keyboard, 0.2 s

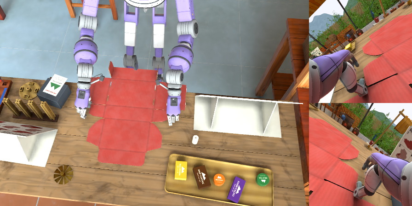R -361 1360 700, -3 98 -17, -19 -17 -97, 26, tips 16 18 106, 16 76 107, 6 43 74, -10 40 66. L 58 1361 660, -1 98 -17, 2 17 98, 27, tips 16 -18 107, 16 -76 107, 6 -43 74, -10 -40 66. Base. Camera 2142, -1 88 48, 100 2 0

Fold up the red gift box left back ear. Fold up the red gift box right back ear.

L> x1
